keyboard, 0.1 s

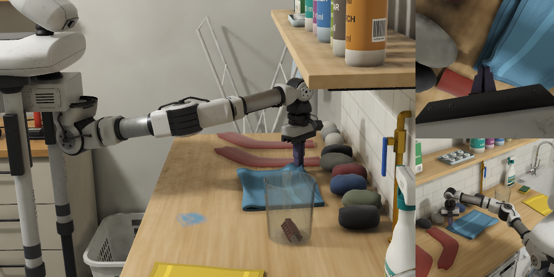R 255 591 1807, 0 100 1, -71 0 -70, 3. Camera 628, -1 27 96, 100 4 0

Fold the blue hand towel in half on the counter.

> r1 w1 z25
